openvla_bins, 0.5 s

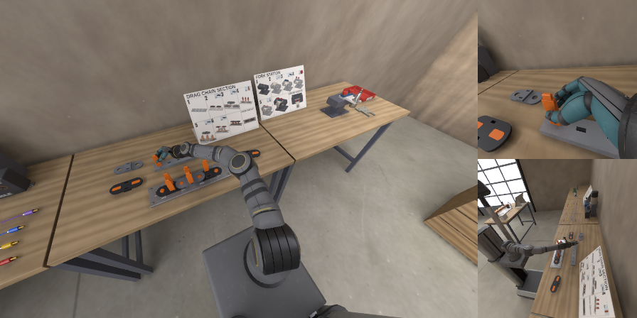R -423 1 826, -75 64 17, -44 -67 60, 17, tips 13 26 104, 17 55 105, 3 55 105. Base. Head -26 49. Camera 685, 0 -66 -75

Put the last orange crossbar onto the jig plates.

128 128 128 128 128 128 5 128 131 128 128 123 128 128 123 128 128 128 128 128 128
